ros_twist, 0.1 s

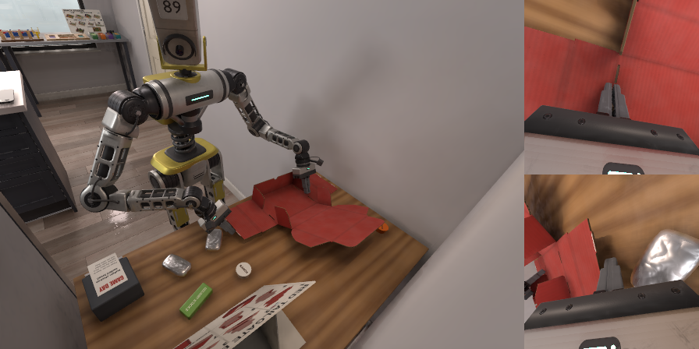R 379 -104 831, 45 41 -79, -16 -83 -53, 0. L 459 312 823, 47 -18 -86, -16 -98 11, 3. Base. Camera 806 -519 1567, -47 63 -61, 76 65 8

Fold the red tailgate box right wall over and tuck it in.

right_twist: {linear: {x: 0.007, y: 0.047, z: 0.102}, angular: {x: 0.03, y: -0.04, z: -0.05}}
right_gripper: {position: 0.000}
left_twist: {linear: {x: -0.001, y: -0.005, z: -0.001}, angular: {x: 0.06, y: 0.00, z: -0.01}}
left_gripper: {position: 0.000}
cmd_vel: {linear: {x: 0.000, y: 0.000}, angular: {z: 0.00}}
